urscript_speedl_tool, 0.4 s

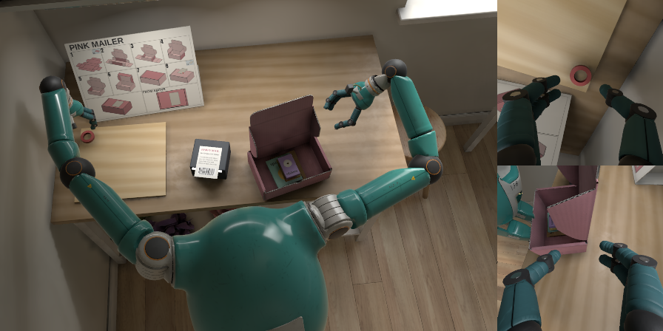R 240 1314 812, -67 72 -19, -28 0 96, 58, tips 0 -38 145, 12 37 147, -12 37 147. L -616 1398 832, 1 100 0, -94 1 -35, 59, tips 0 38 146, 12 -37 147, -12 -37 147. Base. Camera 2286, -2 90 44, 100 3 0

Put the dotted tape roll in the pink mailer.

speedl(in_tool([0.000, 0.000, 0.000, 0.00, 0.00, 0.00]), a=5) # right
rq_move(137) # right
set_thumb([0.000, 0.000, 0.000]) # right
set_index([0.000, 0.000, 0.000]) # right
set_middle([0.000, 0.000, 0.000]) # right
speedl(in_tool([-0.011, 0.006, 0.121, 0.00, 0.00, 0.00]), a=5) # left
rq_move(147) # left
set_thumb([0.000, -0.006, 0.000]) # left
set_index([0.000, 0.004, 0.000]) # left
set_middle([0.000, 0.006, 0.000]) # left
set_base([0.000, 0.000, 0.000])
